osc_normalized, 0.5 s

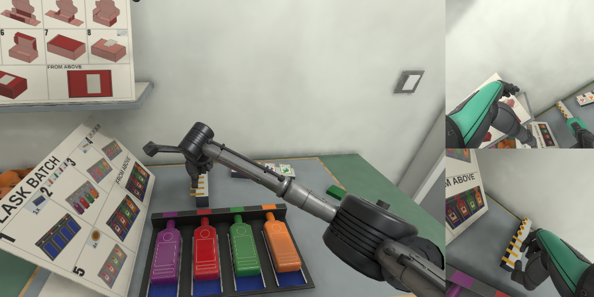R 600 22 115, -1 0 -100, 100 -1 -1, 9, tips 18 30 106, 18 64 107, 6 44 74, -10 40 66, -21 39 59. L 560 80 572, 22 0 -98, -98 0 -22, 96, tips 15 12 123, 21 -106 124, 4 -106 125, -13 -107 122, -28 -104 102. Base. Head -6 29. Camera 116 -9 527, 84 -9 -53, -10 -99 1

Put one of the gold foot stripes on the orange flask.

[0.004, -0.002, -0.148, 0.000, 0.000, 0.000, 0.81, 0.000, 0.000, 0.000, 0.000, 0.000, 0.000, 0.000, 0.000, 0.000, 0.000, 0.000, 0.000, 0.000, 0.000, 0.000, 0.000, 0.000, 0.000, 0.000, 0.000, 0.000, -1.00, 0.000, 0.000, 0.000, 0.000, 0.000, 0.000, 0.000, 0.000, 0.000, 0.000, 0.000, 0.000, 0.000, 0.000, 0.000, 0.000, 0.000, 0.000, 0.000, 0.000]
